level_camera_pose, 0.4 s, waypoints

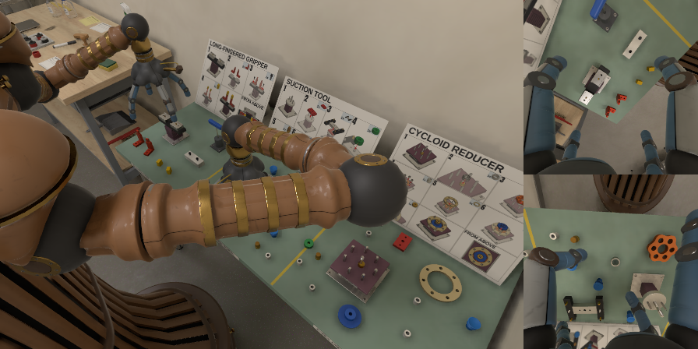R -89 798 632, 0 100 0, -7 0 100, 106, tips 0 -69 179, 146 0 158, 0 57 179, -146 0 158. L -417 686 1019, 0 100 0, 59 0 -81, 195, tips 0 110 179, 110 0 179, 0 -110 179, -110 0 179. Base. Camera 900, -4 73 68, 100 6 0
R478700408500600500493500600106t500500500i500500500m500500500r500500500 L396671505500600500559500419195t500500500i500500500m500500500r500500500 B500500500

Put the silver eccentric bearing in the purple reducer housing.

R478701408500600500493500600069t500521500m500483500r499500499
